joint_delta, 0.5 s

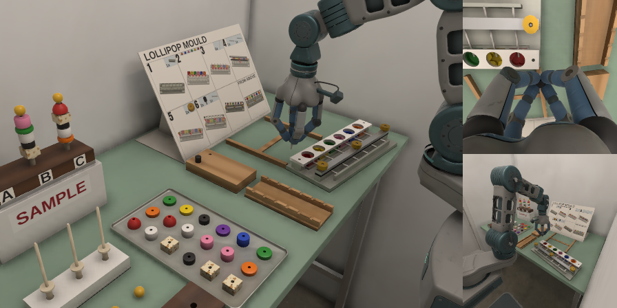R joints 26 -31 11 113 0 56 -34, 553 -46 956, 0 0 -100, 79 62 0, 10, tips 0 -13 157, 15 0 157, 0 16 157, -14 0 157. Torso joints 584. Base. Camera 143 758 1434, 51 -68 -52, -79 -62 4

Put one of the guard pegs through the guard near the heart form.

R516493488551499464497490t500510495i491501496m502486493r513501494 B500500500
